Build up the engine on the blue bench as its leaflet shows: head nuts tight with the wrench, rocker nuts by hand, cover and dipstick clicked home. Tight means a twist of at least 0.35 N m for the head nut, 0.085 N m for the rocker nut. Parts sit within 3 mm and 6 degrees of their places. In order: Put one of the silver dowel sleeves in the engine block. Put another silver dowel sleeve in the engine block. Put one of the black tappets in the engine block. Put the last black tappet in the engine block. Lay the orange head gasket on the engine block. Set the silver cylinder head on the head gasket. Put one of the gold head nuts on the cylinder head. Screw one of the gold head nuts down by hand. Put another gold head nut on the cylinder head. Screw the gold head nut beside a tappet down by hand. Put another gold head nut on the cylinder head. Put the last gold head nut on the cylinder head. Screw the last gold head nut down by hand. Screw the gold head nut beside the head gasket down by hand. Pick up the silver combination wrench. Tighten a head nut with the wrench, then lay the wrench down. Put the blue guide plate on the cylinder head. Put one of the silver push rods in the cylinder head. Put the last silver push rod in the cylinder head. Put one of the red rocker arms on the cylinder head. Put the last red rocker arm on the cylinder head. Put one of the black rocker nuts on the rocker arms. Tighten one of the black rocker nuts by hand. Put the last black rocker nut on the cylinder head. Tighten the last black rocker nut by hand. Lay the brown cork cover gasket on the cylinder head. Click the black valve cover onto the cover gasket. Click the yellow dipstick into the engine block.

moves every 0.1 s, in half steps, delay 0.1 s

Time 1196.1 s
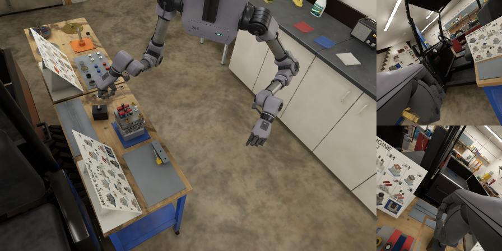C552 R423749476499600496411498455000t515539609i521553609m505545565r488542557l472539552e474741555 L601755422476594474538534586000t521456580i520453625m505456574r489460566l473463560e660719528

B501535514
B501523509
B500510504
hold
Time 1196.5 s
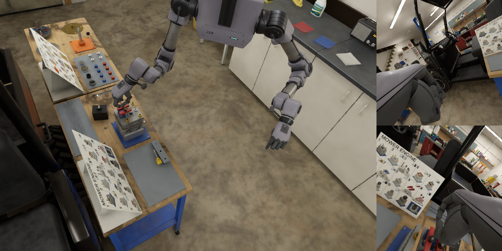C552 R441749466499600496413497451000t516539609i521553609m505545565r488542557l472539552e488741547 L621755419477594473535534587000t521456580i520453625m505456574r489460566l473463560e676719527

hold
hold
hold
hold
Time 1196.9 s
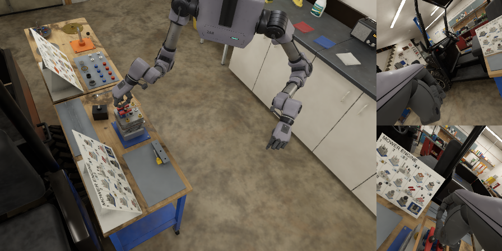C552 R441749466500600496413497451000t516539609i521553609m505545565r488542557l472539552e489740547 L622755419477594473535534588000t521456580i520453625m505456574r489460566l473463560e676719528

hold
R497502503501502496500
R491506504505504493500
R481510508506506489500
